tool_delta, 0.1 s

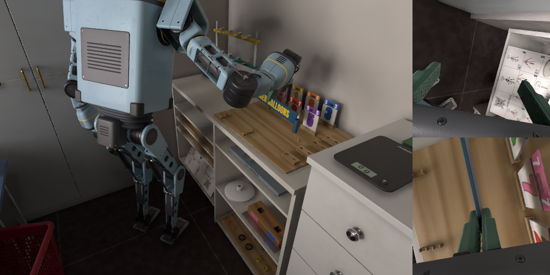R 276 531 1131, -20 92 34, 89 3 45, 4. L -533 994 1411, 45 80 39, 72 -58 37, 110. Base. Camera 1435, -1 55 84, 100 3 0

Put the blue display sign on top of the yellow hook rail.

R539510500505508505496 L500500500 B500500500
